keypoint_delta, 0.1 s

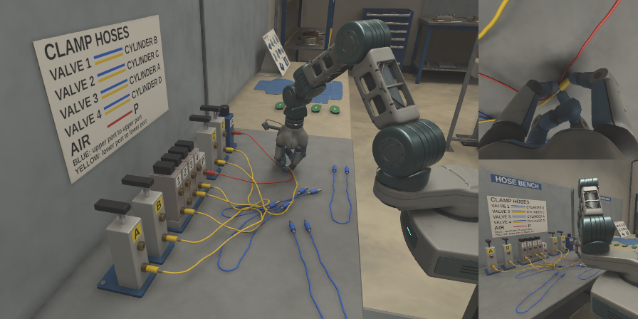R 168 584 1062, -3 100 8, 94 0 35, 4, tips 0 -13 160, 39 0 158, 0 10 157, 23 0 99. Base. Camera 606, 0 46 89, 100 1 0

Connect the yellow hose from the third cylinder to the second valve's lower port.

R500481500504500502496500498t500508496i498500501m500490494r500500500 B500500500
